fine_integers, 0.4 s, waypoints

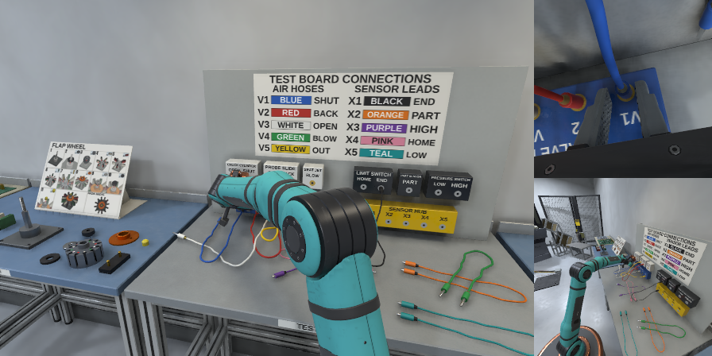R 900 412 69, 78 -7 -62, 10 100 1, 26. Base. Camera -167 163 563, 93 14 -33, 14 -99 -1
89958,41232,6932,1103,22319,-463,2636,0,0,0

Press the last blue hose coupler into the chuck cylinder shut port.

89272,41407,7401,1123,22321,-486,2637,9,7,2
